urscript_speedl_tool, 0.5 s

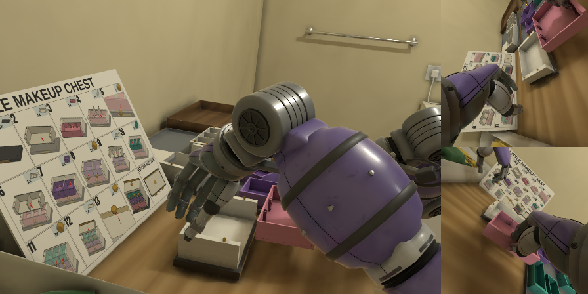R 201 337 688, -21 97 12, -94 -24 23, 0, tips 16 40 123, 23 53 125, 7 53 125, -10 43 56. L -17 298 550, -42 90 -6, 15 0 -99, 36, tips 15 -21 124, 21 -73 125, 4 -72 125, -13 -72 121. Base. Camera 426, 3 32 95, 100 -9 0

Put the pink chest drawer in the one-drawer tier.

speedl(in_tool([0.051, -0.001, 0.032, 0.00, 0.00, 0.00]), a=5) # right
rq_move(255) # right
set_thumb([0.000, 0.000, 0.000]) # right
set_index([0.000, 0.000, 0.000]) # right
set_middle([0.000, 0.000, 0.000]) # right
set_ring([0.000, 0.000, 0.000]) # right
speedl(in_tool([0.000, 0.000, 0.000, 0.00, 0.00, 0.00]), a=5) # left
rq_move(159) # left
set_thumb([0.000, 0.000, 0.000]) # left
set_index([0.000, 0.000, 0.000]) # left
set_middle([0.000, 0.000, 0.000]) # left
set_ring([0.000, 0.000, 0.000]) # left
set_base([0.000, 0.000, 0.000])
